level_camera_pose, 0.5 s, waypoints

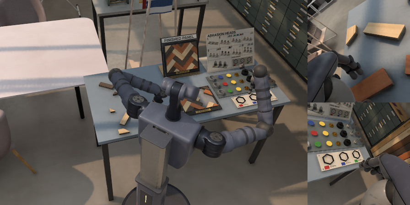R 637 1170 1288, 0 100 0, 52 0 85, 96, tips 15 -12 123, 21 106 124, 4 106 125, -13 107 122, -28 104 102. L 28 1501 1301, 0 100 0, 78 0 63, 47, tips 15 -15 124, 24 -78 125, 6 -78 125, -10 -40 66, -21 -39 59. Base. Camera 1530, 3 72 69, 100 -5 0
R659792572500600500552500585096t500500500i500500500m500500500r500500500l500500500 L507875575500600500578500563047t500500500i500500500m500500500r500500500l500500500 B500500500

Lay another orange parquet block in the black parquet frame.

L507878575500600500578500563046t500497500i500502500m500502500
